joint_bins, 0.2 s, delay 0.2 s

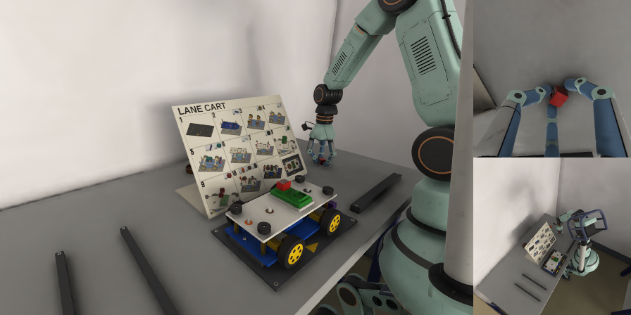R joints 19 11 123 6 36 104, 345 -125 16, 0 0 -100, -61 -79 0, 33, tips 0 -10 146, 28 16 146, -27 16 147. Torso joints 165. Base. Camera -94 667 360, 71 -60 -37, -64 -76 0

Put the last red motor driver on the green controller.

128 128 128 128 128 128 52 128 128 128 128 127 128 128 128 128 128 128 128 128
